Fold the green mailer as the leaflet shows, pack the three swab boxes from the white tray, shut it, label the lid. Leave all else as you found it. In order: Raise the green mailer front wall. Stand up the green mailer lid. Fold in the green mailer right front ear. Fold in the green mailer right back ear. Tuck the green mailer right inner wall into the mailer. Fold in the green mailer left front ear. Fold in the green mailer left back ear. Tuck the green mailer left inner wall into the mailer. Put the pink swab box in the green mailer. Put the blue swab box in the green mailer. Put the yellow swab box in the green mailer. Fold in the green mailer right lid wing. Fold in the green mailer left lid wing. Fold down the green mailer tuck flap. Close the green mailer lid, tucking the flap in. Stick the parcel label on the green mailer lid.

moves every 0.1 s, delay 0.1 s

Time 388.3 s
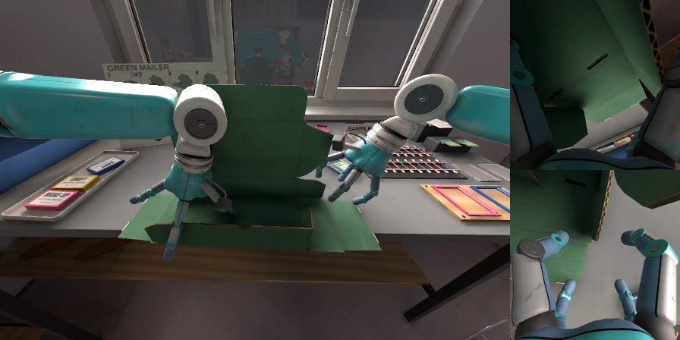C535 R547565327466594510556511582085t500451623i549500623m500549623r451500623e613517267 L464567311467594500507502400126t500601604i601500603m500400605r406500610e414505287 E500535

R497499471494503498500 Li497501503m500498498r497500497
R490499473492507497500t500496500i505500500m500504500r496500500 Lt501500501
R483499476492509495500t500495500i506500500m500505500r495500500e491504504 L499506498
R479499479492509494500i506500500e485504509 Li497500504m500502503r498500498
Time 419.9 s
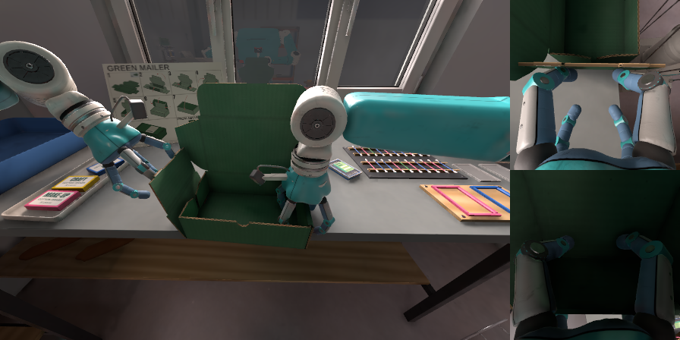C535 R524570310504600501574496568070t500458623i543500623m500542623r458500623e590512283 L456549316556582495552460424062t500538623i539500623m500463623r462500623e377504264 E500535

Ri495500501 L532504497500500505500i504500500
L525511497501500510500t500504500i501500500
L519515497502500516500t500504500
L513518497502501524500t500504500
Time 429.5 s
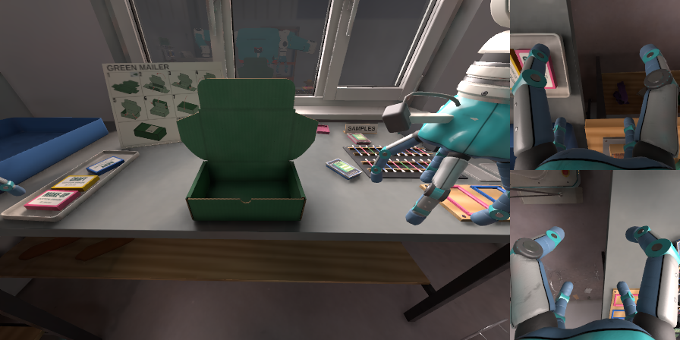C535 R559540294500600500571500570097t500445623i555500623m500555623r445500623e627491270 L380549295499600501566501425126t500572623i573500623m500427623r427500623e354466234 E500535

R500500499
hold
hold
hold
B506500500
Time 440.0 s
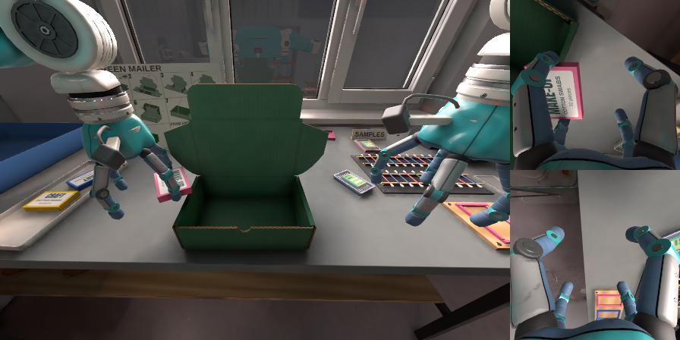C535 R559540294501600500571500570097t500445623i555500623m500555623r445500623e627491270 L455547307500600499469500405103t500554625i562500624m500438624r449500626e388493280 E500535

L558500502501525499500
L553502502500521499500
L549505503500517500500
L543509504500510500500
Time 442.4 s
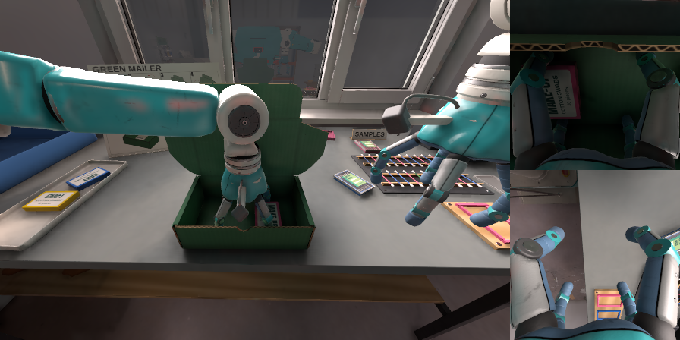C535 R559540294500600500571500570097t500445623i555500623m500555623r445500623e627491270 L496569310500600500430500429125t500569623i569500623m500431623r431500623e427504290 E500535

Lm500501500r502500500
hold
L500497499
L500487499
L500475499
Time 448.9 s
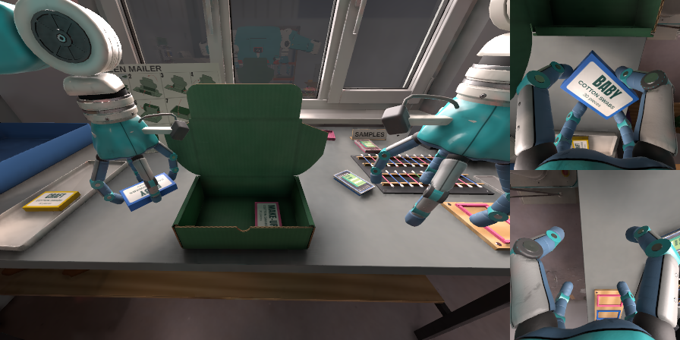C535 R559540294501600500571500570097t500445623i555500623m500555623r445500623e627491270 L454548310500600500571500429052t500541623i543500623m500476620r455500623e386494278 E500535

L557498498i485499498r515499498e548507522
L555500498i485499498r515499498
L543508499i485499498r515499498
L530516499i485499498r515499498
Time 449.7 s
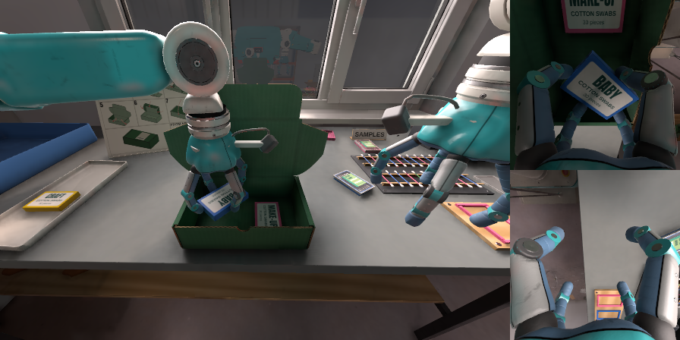C535 R559540294500600500571500570097t500445623i555500623m500555623r445500623e627491270 L484554310500600500571500430052t500541623i543500623m500476620r455500623e415501289 E500535

L499501500i485498498r515498498
L499511501i485498498r515498498
L498523503i485498498r515498498
L497527503i485498497r515498498
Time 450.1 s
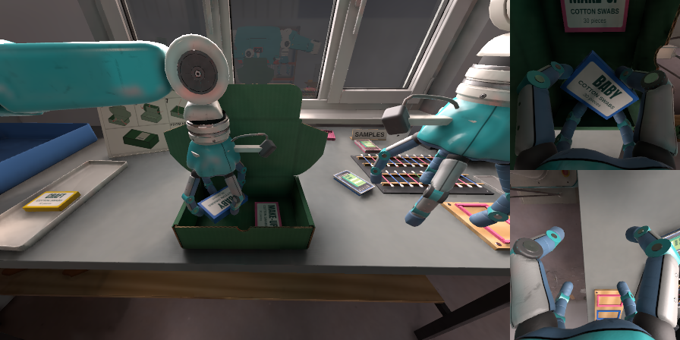C535 R559540294500600500571500570097t500445623i555500623m500555623r445500623e627491270 L484557310500600500571500430052t500541623i543500623m500476620r455500623e415502289 E500535

L497525503i485498497r515498498
L498520501i485498498r515498498
L500514500t500494499i489498498r512498499
L500506499t500498500i496499500r504499500
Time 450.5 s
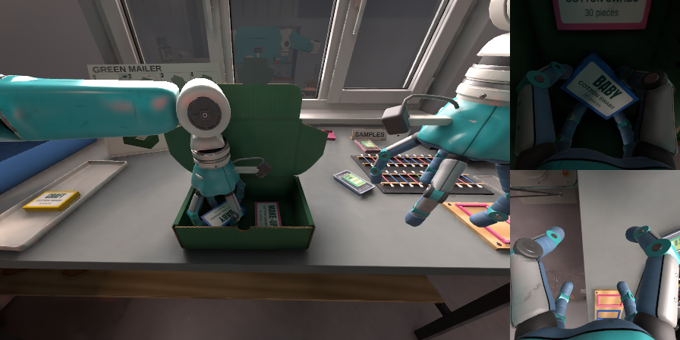C535 R559540294500600500571500570097t500445623i555500623m500555623r445500623e627491270 L483568312500600500571500430052t500541623i543500623m500476620r455500623e415507286 E500535

Lt500501500i501500500m500499500r499500500
Lt500502500i502500500m500498500r498500500
Lt500503500i503500500m500496500r497500500
Lt500504500i504500500m500495500r496500500
Lt500511500i511500500m500477503r489500500
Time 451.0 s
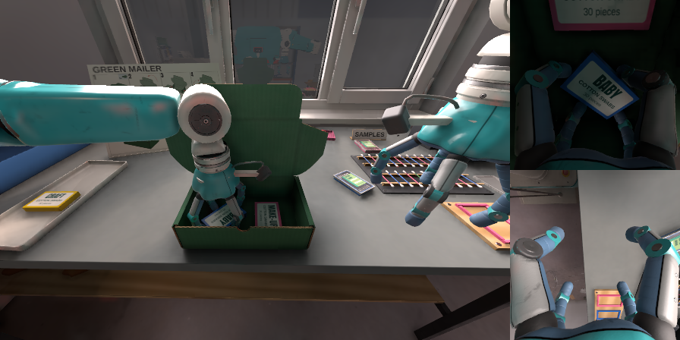C535 R559540294500600500571500570097t500445623i555500623m500555623r445500623e627491270 L483569312500600500571500430056t500543623i546500623m500474620r453500623e416508286 E500535

Li509500500m500475503
Li506500500m500478502r495500500
Lm500488500r501500500
Lm500494500r502500500
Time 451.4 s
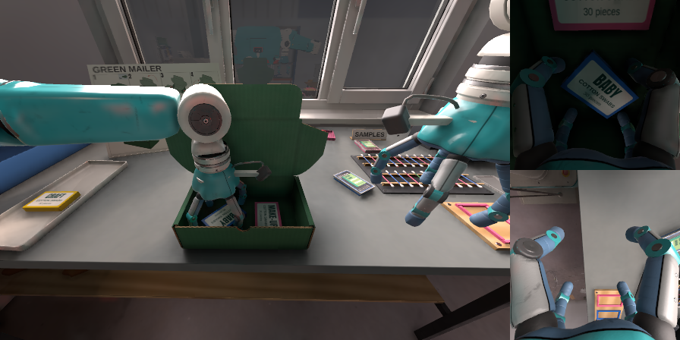C535 R559540294500600500571500570097t500445623i555500623m500555623r445500623e627491270 L483569312500600500571500430089t500554623i555500623m500452623r443500623e416508286 E500535

hold
L500496499
L501481499e498490505
L500464499e496482509
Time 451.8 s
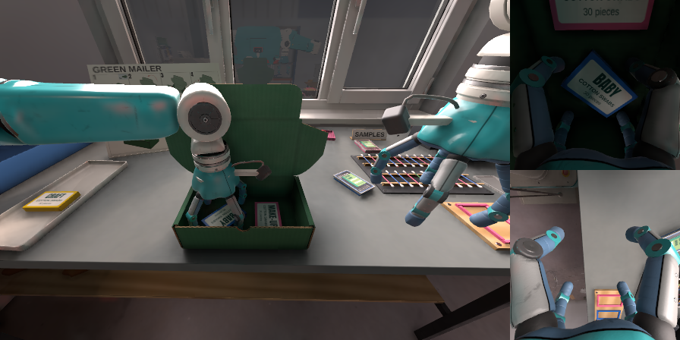C535 R559540294500600500571500570097t500445623i555500623m500555623r445500623e627491270 L483568311500600500571500430095t500554623i555500623m500446623r445500623e415508286 E500535

L498456499
L493459498
L479471498
L462485499
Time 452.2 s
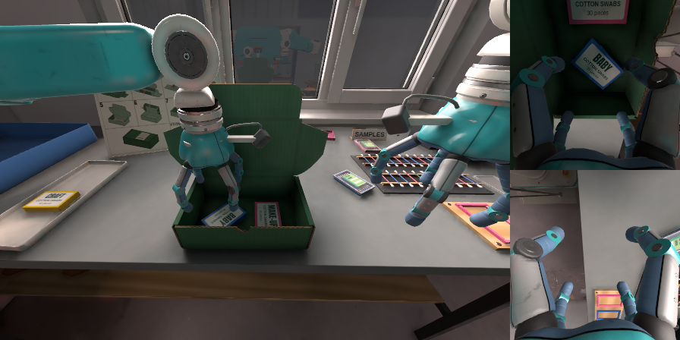C535 R559540294500600500571500570097t500445623i555500623m500555623r445500623e627491270 L481551311500600500571500429095t500554623i555500623m500446623r445500623e412500289 E500535

L449494499
L443498499
L441499499
L442499498e455486474
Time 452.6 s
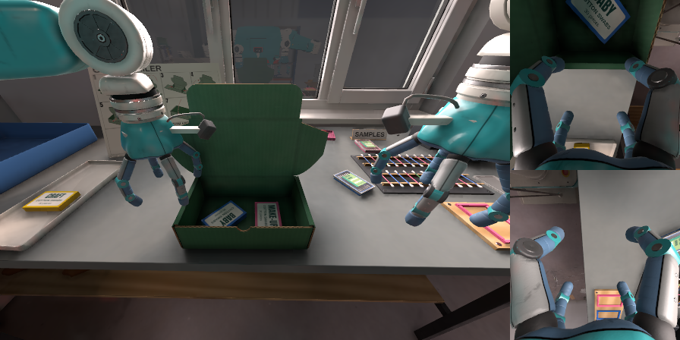C535 R559540294500600500571500570097t500445623i555500623m500555623r445500623e627491270 L458548311500600500571500429095t500554623i555500623m500446623r445500623e394496283 E500535

L442498499
L441499500i499500500
L442500504
L441500510
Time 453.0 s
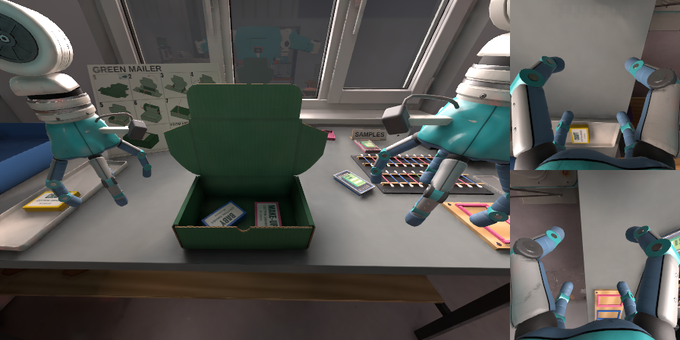C535 R559540294500600500571500570097t500445623i555500623m500555623r445500623e627491270 L432549311500600500571500429095t500554623i555500623m500446623r445500623e375490270 E500535

L442500513500501500500
L442500512
L441500512501501501500
L442500512
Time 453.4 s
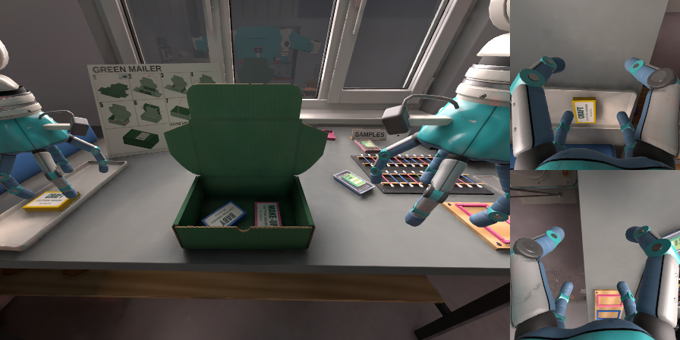C535 R559540294500600500571500570097t500445623i555500623m500555623r445500623e627491270 L406549316501600500570499429095t500554623i554500623m500446623r445500623e365484259 E500535

L442500512500501500500
L446500511500502500500
L467500506
L489498502
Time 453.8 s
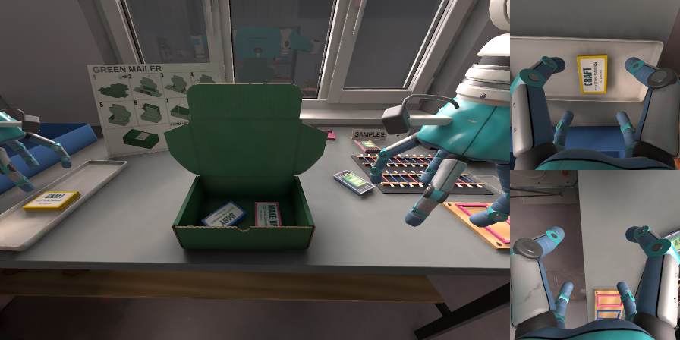C535 R559540294500600500571500570097t500445623i555500623m500555623r445500623e627491270 L382550321501600500569499427095t500554623i554500623m500446623r445500623e362481254 E500535

hold
hold
hold
hold
L500516500500497500500e502505502
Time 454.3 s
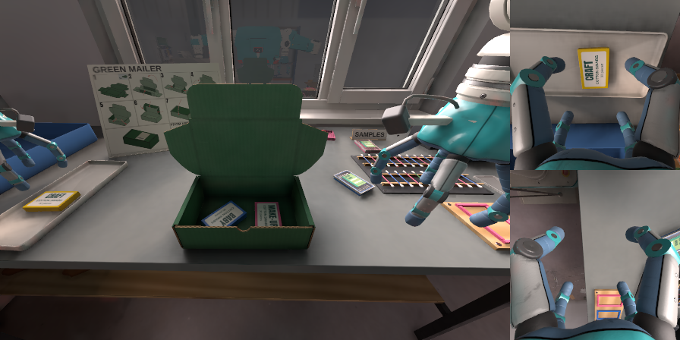C535 R559540294500600500571500570097t500445623i555500623m500555623r445500623e627491270 L382550322500600500569500427095t500554623i554500623m500446623r445500623e362481253 E500535

L500533500500495500500
L499534499
L500528499500498500500
L500523499
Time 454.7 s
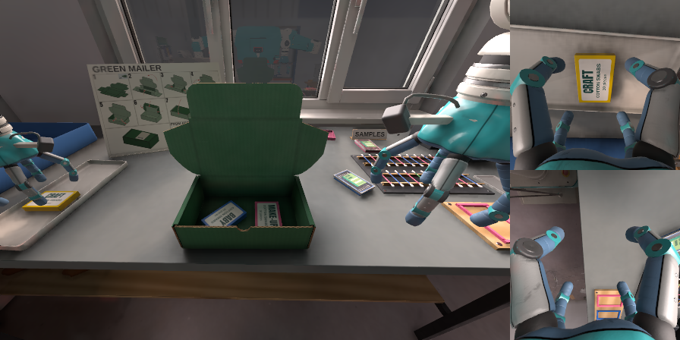C535 R559540294500600500571500570097t500445623i555500623m500555623r445500623e627491270 L381562322501600500572499431095t500554623i554500623m500446623r445500623e363485255 E500535

L500519499t500496500i496500500m500503500r504500500
L500511499t500488500i488500500m500511500r512500500
L500503499i488500500r512500500
Li488500500m500512500r512500500
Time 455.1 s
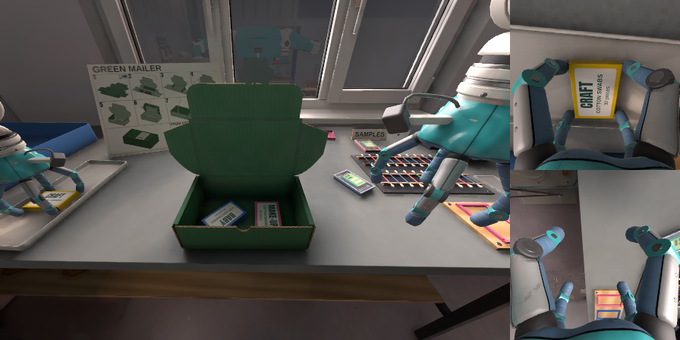C535 R559540294500600500571500570097t500445623i555500623m500555623r445500623e627491270 L381569322500600500573500431084t500547623i548500623m500450623r451500623e365490256 E500535

Lt500507500i501500500m500512500r506500500
Lt500505500i496500500m500503500r503500500
Lt500499500i491500499m500507499r508500499
Lt500492500i485500498m500513498r514500498
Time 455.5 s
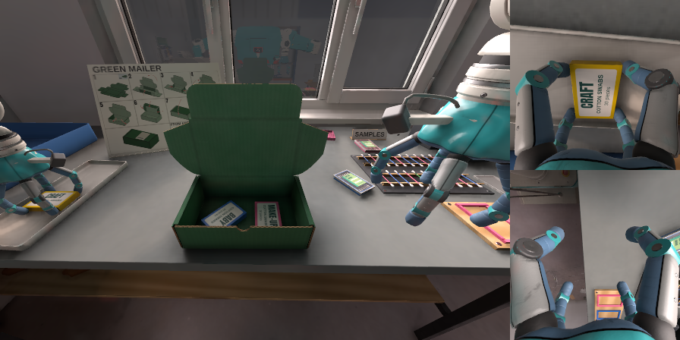C535 R559540294500600500571500570097t500445623i555500623m500555623r445500623e627491270 L381569322500600500573500431082t500550623i545500623m500454623r455500623e365490256 E500535

Li486500498m500514498r515500498
Li488500498
L500496499r515500498
L500479500
L500459501
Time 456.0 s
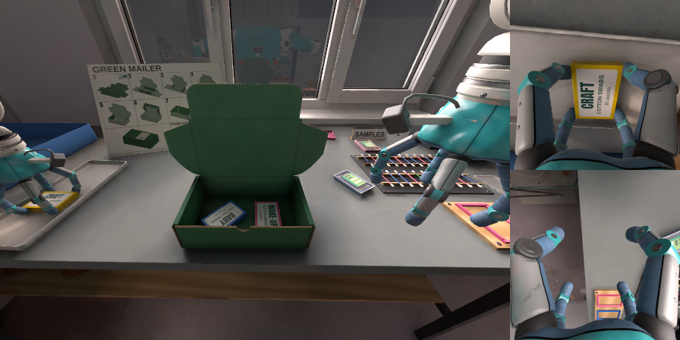C535 R559540294500600500571500570097t500445623i555500623m500555623r445500623e627491270 L381569322500600500573500431078t500547623i542500623m500456623r456500623e365490256 E500535

L500450500
L505454498500503500500
L527471493500517500500
L553490486500532500500e502496505
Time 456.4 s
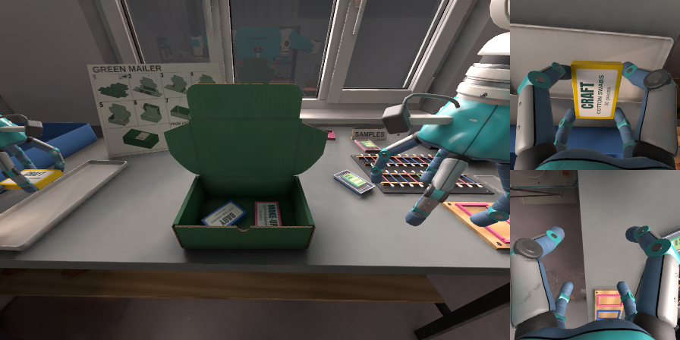C535 R559540294500600500571500570097t500445623i555500623m500555623r445500623e627491270 L382550322500600500571500430078t500547623i542500623m500456623r456500623e362481254 E500535

L564499482500539500500
L565499482500540500500
L565500482499540499500
L564499484499538499500
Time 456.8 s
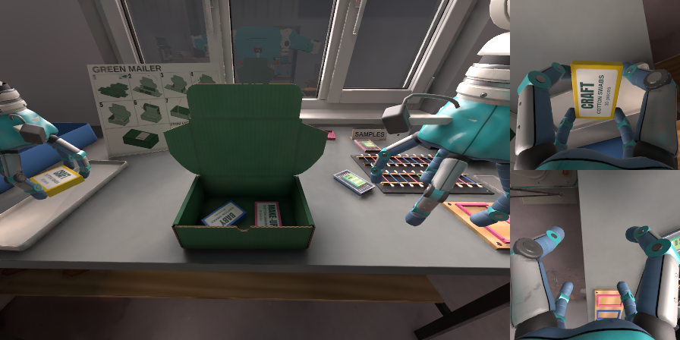C535 R559540294500600500571500570097t500445623i555500623m500555623r445500623e627491270 L408548315500600500524500403078t500547623i542500623m500456623r456500623e364482258 E500535

L564499486500535500500
L563499489500532500500
L563498492500528499500e536511534
L564498496500524499500
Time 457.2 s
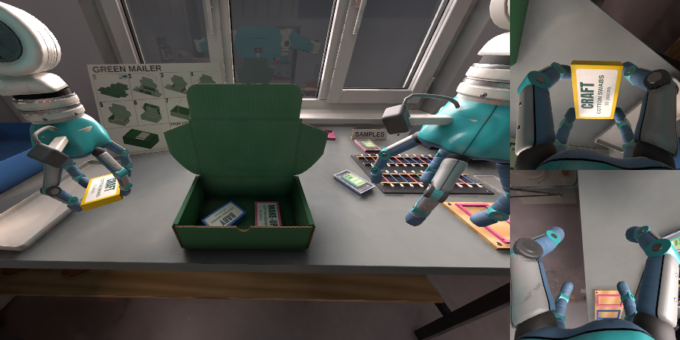C535 R559540294501600500571500570097t500445623i555500623m500555623r445500623e627491270 L436548309500600500470500405078t500547623i542500623m500456623r456500623e375488270 E500535

L563498498500521500500
L562498499500520500500
L561498501500517499500
L558501502500513499500
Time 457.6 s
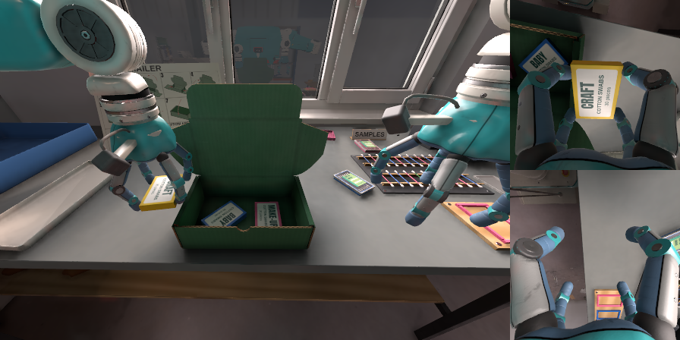C535 R559540294501600500571500570097t500445623i555500623m500555623r445500623e627491270 L464548308500600500439500420078t500547623i542500623m500456623r456500623e395492285 E500535

L545509503500508500500
L530516503m499512499
L515512502m499512499
Lm499512499r515499498
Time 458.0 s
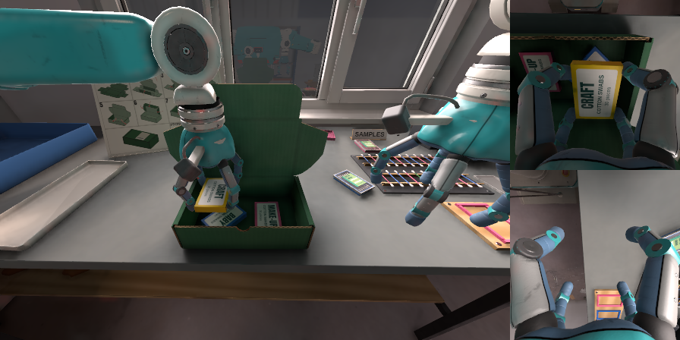C535 R559540294500600500571500570097t500445623i555500623m500555623r445500623e627491270 L484552310500600499429499429078t500547623i542500623m500456623r456500623e414496291 E500535

Li489499499m499512499r515499498
Li489499499m499512499r514499498
Li489499499m498512499r514499498
Lt500494499i489499498m498512498r514499498
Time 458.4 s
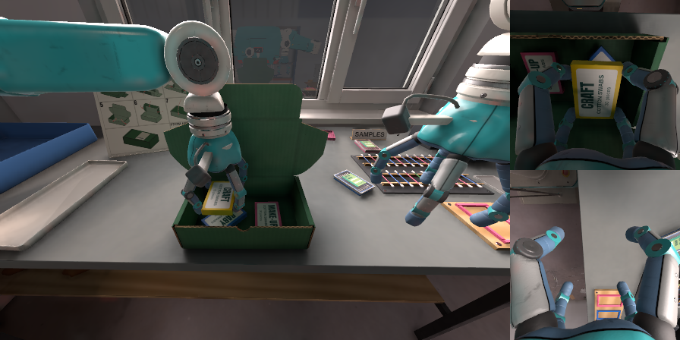C535 R559540294500600500571500570097t500445623i555500623m500555623r445500623e627491270 L485553310500600499429500429078t500547623i542500623m500456623r456500623e415497291 E500535

R498499510499502510500t500511500i491500500m500492500r509500500 L500501499i489499498m498512498r514499498
R496499529498506528500t500515500i488500500m500488500r512500500 L500506500i489499498m498512498r514499498
R495499542499509541500i488500500m500488500r512500500 L501510500i489499498m498512499r515499498
R495498547499510545500t500506500i495500500m500490500r505500500 L501510500i489499499m498512499r515499498
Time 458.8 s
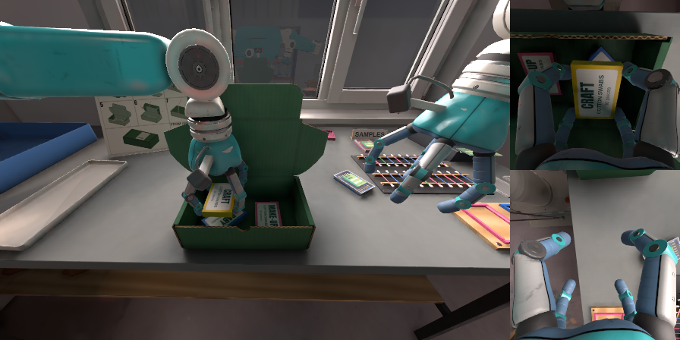C535 R557540302473596498572522566078t500456623i547500623m500547623r453500623e631492265 L485556310500600500430500429078t500547623i542500623m500456623r456500623e415497291 E500535

R494498548499510545500i495500500m500495500r505500500 L500510500i489499499m498512499r515499498
R494500548500511545500t500501500i496500500m500496500r504500500 L500510500i489499499m498512499r514499498
R494501546500511544500t500507499i489500499m500491499r511500499 L500509500i489499498m498512498r514499498
R493501545499510544500t500501500i498500500m500499500r502500500 L500508500i489499498m498512498r514499498
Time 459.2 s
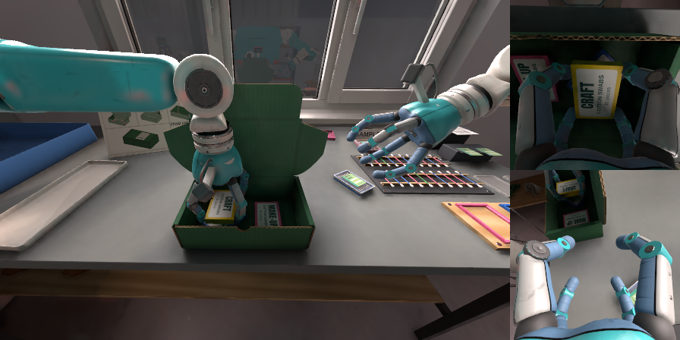C535 R553539324418557506551567554067t500459623i541500623m500540623r459500623e630506256 L485560310500600499429500429078t500547623i542500623m500456623r456500623e416500290 E500535

R488502541499509539500 L500508500i489499498m498512498r514499498
R482502533499507531500 L500507500i489499498m498512499r515499498
R474500523500505520500 L500505499i489499498m498512499r515499498
R467499513500503508500 L500504499i489499498m498512499r515499498
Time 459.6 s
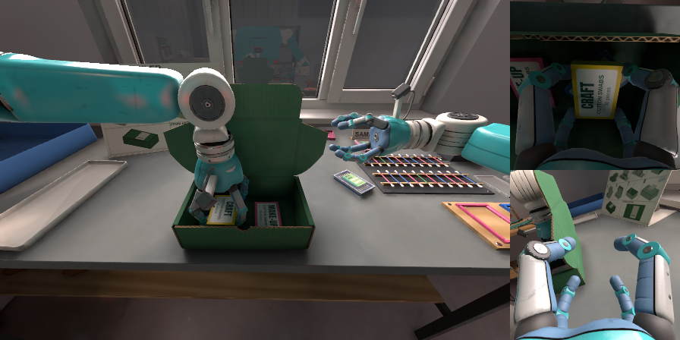C535 R546539341402508516514586549065t500460623i539500623m500539623r461500623e611524260 L485564311500600499430500429078t500547623i542500623m500456623r456500623e416502289 E500535

R472498506 L500503499t500497500i494499499m499506499r507499499
R486498502500500500500 Lt500501500i500500501m500501500r500500501
Lt500502500i501500500m500499500r498500500
Lt500503500i503500500m500498500r498500500
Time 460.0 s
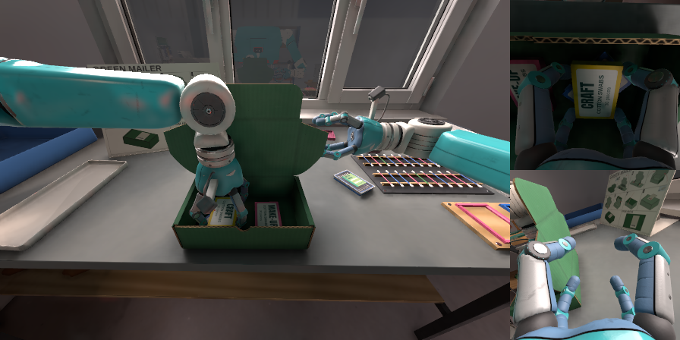C535 R536539344402503517511587548066t500460623i540500623m500540623r460500623e603526264 L485566311500600499430500429080t500548623i543500623m500455623r455500623e417503289 E500535

Lt500504500i503500500m500496500r497500500
Lt500508500i512500500m500491500r491500500
Lt500515500i519500500m500482500r482500500
Lt500521500i525500500m500477500r477500500
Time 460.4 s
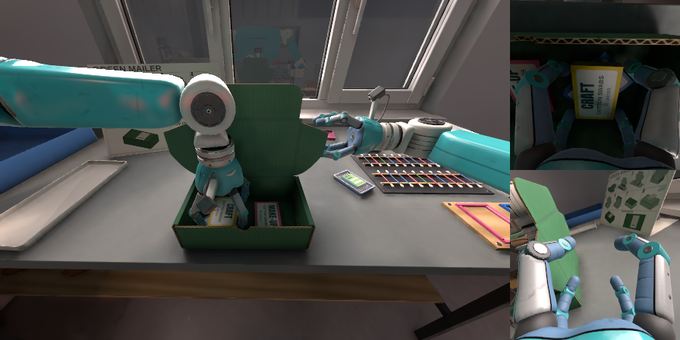C535 R537539344402504517512587548066t500460623i540500623m500540623r460500623e603526264 L485566311500600499430500429093t500555623i550500624m500449623r449500624e417503289 E500535

Lt500515500i521500499m500480499r480500499
hold
Lt500502499m500496499
hold
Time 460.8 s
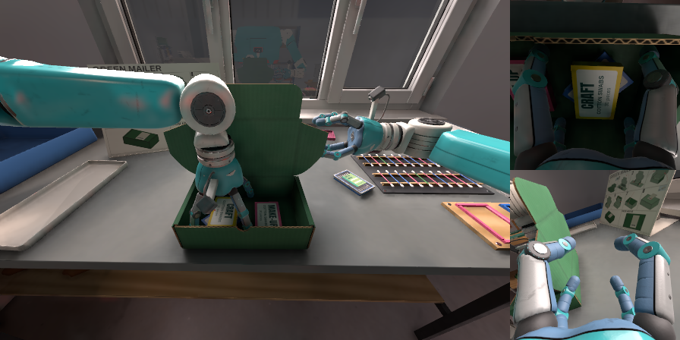C535 R537539344402504517512587548066t500460623i540500623m500540623r460500623e603526264 L485566311500600499430500429126t500572623i574500623m500426623r426500623e417503289 E500535

hold
Lt500501500
L500501499t500503499i501500499m500498499r498500499
L501505499t500502499
L502507499
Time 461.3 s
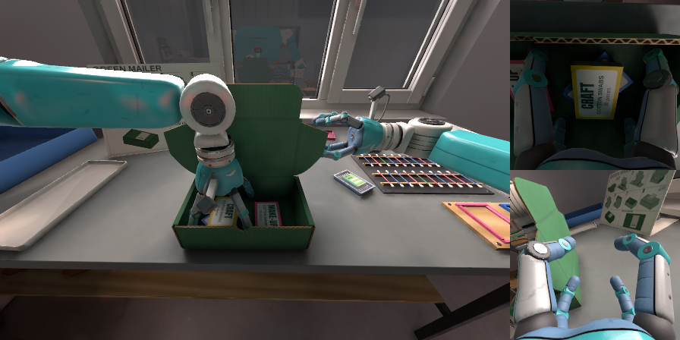C535 R537539344402504517512587548066t500460623i540500623m500540623r460500623e603526264 L485566311500600499430500429126t500574622i574500623m500426623r426500623e417503289 E500535

L501508499i501500499
L500509500
L500509500
L500507499
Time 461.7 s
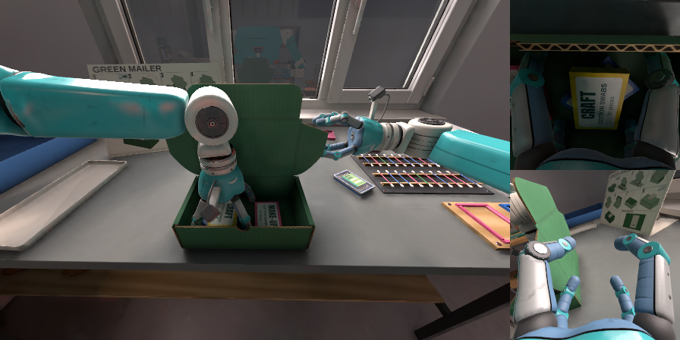C535 R537539344402504517512587548066t500460623i540500623m500540623r460500623e603526264 L486570311500600499430500429126t500575622i575500622m500424622r424500622e418505288 E500535

L499507499500500500500r501500500
Lr502500500
hold
hold
R499499490 Lt500498501r502500501
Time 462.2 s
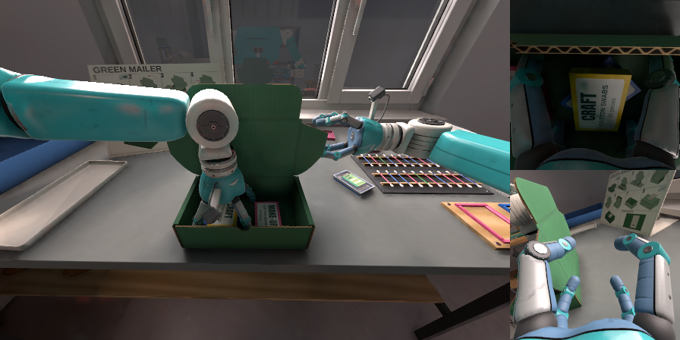C535 R537539344402504517512587548066t500460623i540500623m500540623r460500623e603526264 L486570311500600500430500429126t500577621i576500621m500424622r423500621e418505288 E500535

R498499480
R498499477501501500500
R497498478503500499500 Li500500501r503500502
R493497479506499499500 Lt500497502m500501500
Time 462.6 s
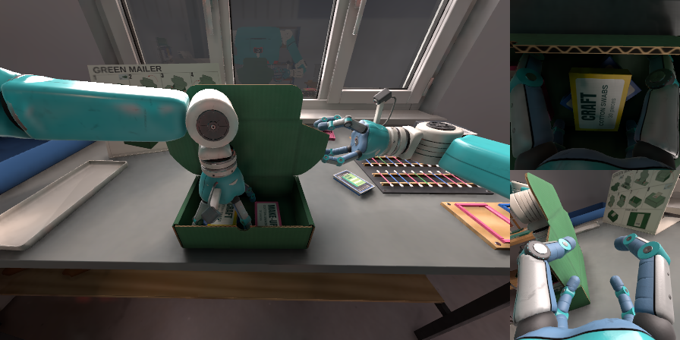C535 R536539337402504518512586549066t500460623i540500623m500540623r461500623e606529258 L486570311500600500430500429126t500577621i576500621m500424621r423500621e418505288 E500535

R489497481509500499500
R485497484512500498500
R481497486512499498500 Lr504500502
R479498490509499499500 Lt500497501i499500500
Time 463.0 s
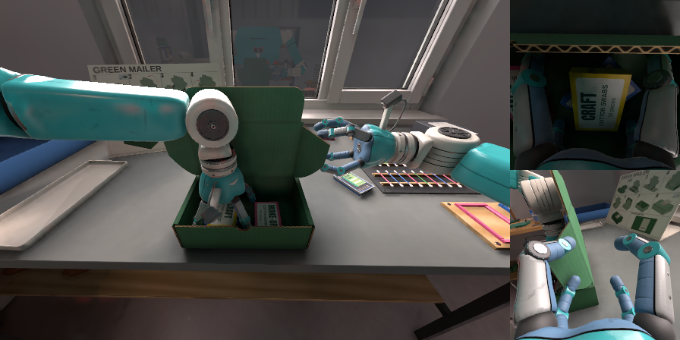C535 R532538329402504518514579560066t500460623i540500623m500540623r462500623e608532251 L486570311500600500430500429126t500576621i576500622m500424621r423500621e418505288 E500535

R477499495506500499500r497500501
R476500500503500499500 Lt500497501
R477500504t500503500i497500500m500497500r503500500
R484499505t500507499i489500498m500489498r511500498
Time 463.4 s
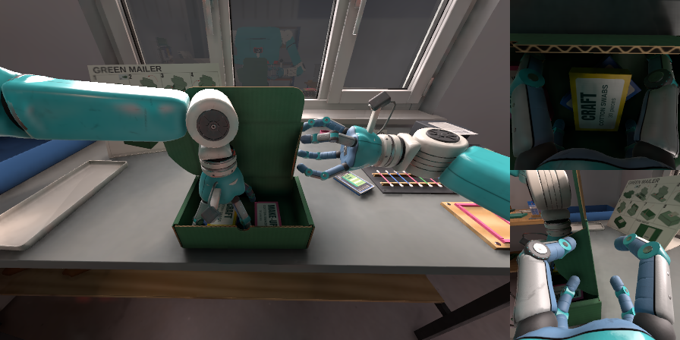C535 R523538326402504517515572568065t500461623i540500623m500540623r460500623e604535250 L486570311500600500430500429126t500576621i576500621m500424621r423500621e418505288 E500535

R492499503t500516496i476500493m500476493r524500493 Lt500496502r505500502
R497499502t500527490i464500484m500464484r537500484
R497499502t500528487i464500480m500464480r539500479
R496499501t500515494i479500490m500480490r523500489 Lm500501501
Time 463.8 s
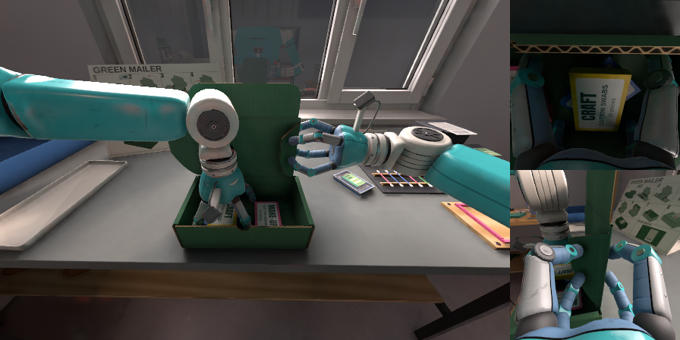C535 R519538327402504517515572568030t500476619i521500618m500520618r478500619e602535252 L486570311500600500430500429126t500576621i576500621m500424621r424500621e418505288 E500535

R497499501t500486508i517500510m500516509r484500509
R496499501t500488508i512500509m500511508r491500508
R495500501t500494504i503500504m500502504r498500504 Li498500500r505500502
R497500502t500509497i487500494m500487494r514500494 Lt500496501
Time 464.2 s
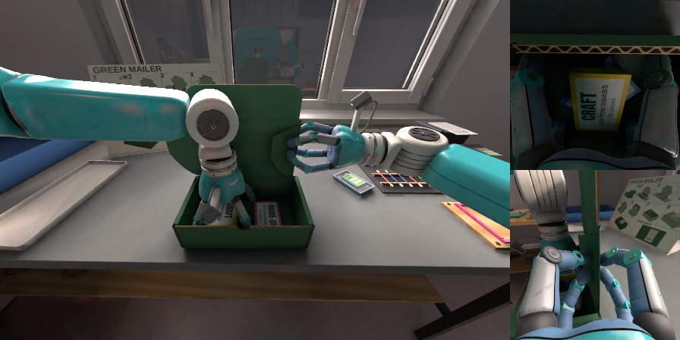C535 R518538327402504517515572568026t500479621i518500620m500518620r481500620e601535253 L486570311500600500430500429126t500576622i576500621m500424621r424500621e418505288 E500535

R497500503t500506498i491500496m500492496r509500496
R497500503t500506499i491500497m500491497r510500496
R498500502t500503499i494500498m500493498r508500497 Lt500495502
Rt500504499i493500498m500493498r509500497
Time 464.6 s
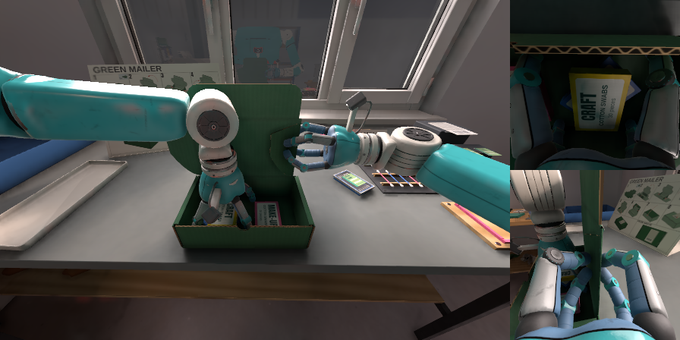C535 R517538328402504517515572568014t500485619i512500618m500512618r486500619e600535253 L486570311500600500430500429126t500576621i576500621m500424621r424500621e418505288 E500535

Rt500504499i492500497m500492497r510500496 Li498500502r506500503
Rt500504499i491500496m500491496r511500495
Rt500504498i490500494m500490494r513500493 Lm500502501
Rt500503498i492500495m500492495r510500495
Rt500501500i497500499m500497499r503500499
Rt500499500i501500500m500501500r499500500
Rt500497500i502500500m500502500r498500500 Lt500494503
Ri502500500
